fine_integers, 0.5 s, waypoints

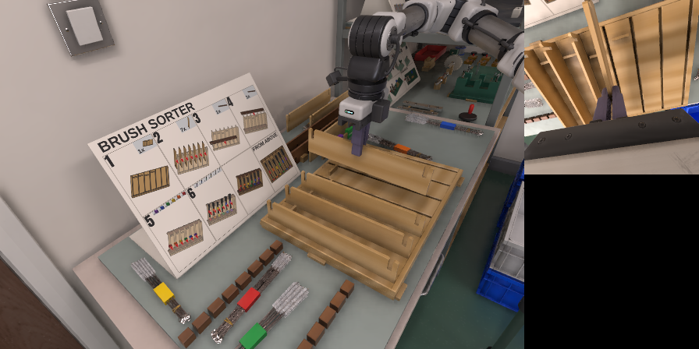R 550 137 958, 2 0 -100, -3 -100 0, 5. Base. Camera 312 673 1308, 58 -57 -58, -75 -65 -10
55000,13689,95771,-31400,534,-323,508,0,0,0

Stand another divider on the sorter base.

53544,12611,90870,-31409,94,-285,9,-3,-1,0
